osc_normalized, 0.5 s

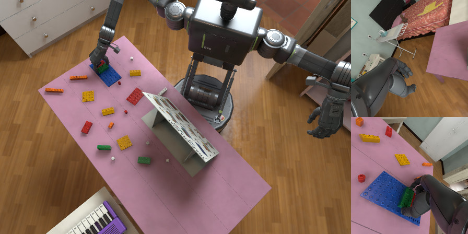R 238 -599 32, 1 1 -100, 88 -47 0, 38, tips 14 10 125, 14 82 125, 6 45 63, -11 43 56, -22 42 51. L 388 428 409, 0 -1 -100, -97 -25 0, 26, tips 15 -26 124, 21 -67 126, 4 -67 125, -12 -68 122, -28 -70 109. Base. Camera 835 32 1223, -35 -10 -93, -33 94 3

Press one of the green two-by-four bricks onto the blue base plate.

[-0.008, 0.000, 0.000, -0.005, 0.004, -0.012, 0.51, 0.000, 0.000, 0.000, 0.000, 0.000, 0.000, 0.000, 0.000, 0.000, 0.000, 0.000, 0.000, 0.000, 0.000, 0.000, 0.000, 0.000, 0.000, 0.000, 0.000, 0.000, 0.46, 0.000, 0.000, 0.000, 0.000, 0.000, 0.000, 0.000, 0.000, 0.000, 0.000, 0.000, 0.000, 0.000, 0.000, 0.000, 0.000, 0.000, 0.000]
